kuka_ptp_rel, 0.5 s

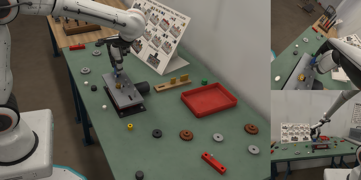R joints -15 10 106 18 80 -126, 483 252 117, -1 0 -100, -18 98 1, 19, tips 21 38 177, 22 94 178, 9 64 89, -15 61 79, -32 59 72. Torso joints 392. Base. Camera 358 -676 755, 17 75 -64, 98 -22 0

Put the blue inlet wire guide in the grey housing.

PTP_REL {A1 -0.22, A2 0.35, A3 -0.05, A4 -0.05, A5 -0.18, A6 -0.11}
GRIP(4.2)
